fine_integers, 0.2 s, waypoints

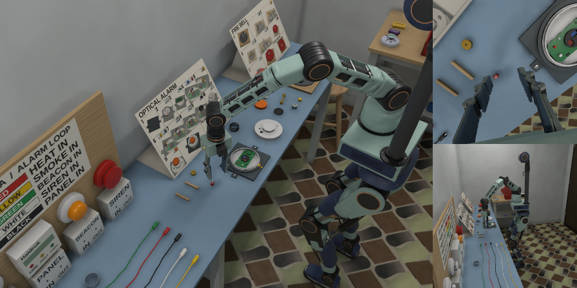R 432 449 866, 0 -1 -100, -39 -92 1, 54. Base. Camera -194 1249 2046, 43 -55 -71, -79 -61 -1
43229,44905,86586,30671,-6308,-16,5365,0,0,0

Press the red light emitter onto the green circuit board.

43528,46718,85794,30911,-5725,-32,5368,-1,-1,0
